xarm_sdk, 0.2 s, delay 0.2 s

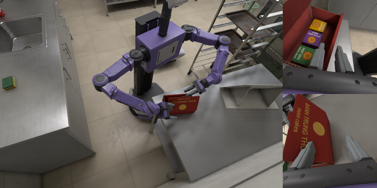R 486 -241 930, 32 76 -57, 85 -50 -18, 75. L 430 -39 895, -29 -76 -58, -94 35 -1, 28. Base. Camera 660 -674 1802, -40 34 -85, 60 80 3
right.set_servo_cartesian([485.6, -241.4, 930.5, -162.6, -53.2, 45.6])
right.set_gripper_position(675)
left.set_servo_cartesian([430.1, -39.2, 895.2, -179.4, -54.7, -111.2])
left.set_gripper_position(251)
base.move(0.0, 0.0, 0.0)

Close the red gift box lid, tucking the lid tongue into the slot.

right.set_servo_cartesian([492.6, -258.8, 912.1, -138.5, -40.0, 12.5])
right.set_gripper_position(817)
left.set_servo_cartesian([372.8, -65.9, 896.1, -180.1, -51.3, -98.4])
left.set_gripper_position(109)
